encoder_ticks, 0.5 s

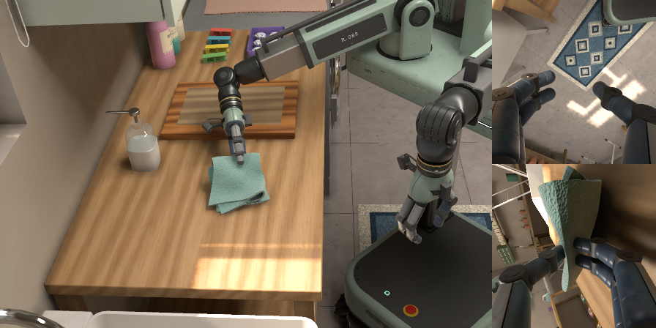R joints 30 74 93 65 -81 76, 598 -233 58, 47 76 -45, -24 -38 -89, 7, tips 0 -17 145, 12 6 143, -12 7 143. L joints 15 101 95 0 -101 -25, 545 292 167, 0 0 -100, -99 17 0, 44, tips 0 31 145, 12 -30 147, -12 -30 146. Torso joints 682. Camera 1302 800 1051, -45 -64 -62, -77 63 -9
2384,2889,93,2783,1128,2915,7,0,-17,145,12,6,143,-12,7,143,2216,3196,95,2052,900,1768,44,0,31,145,12,-30,147,-12,-30,146,682

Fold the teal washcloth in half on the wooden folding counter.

2413,2874,96,2777,1109,2889,0,0,11,130,12,-7,136,-12,-7,137,2216,3196,95,2052,900,1768,44,0,31,145,12,-31,146,-12,-31,146,682
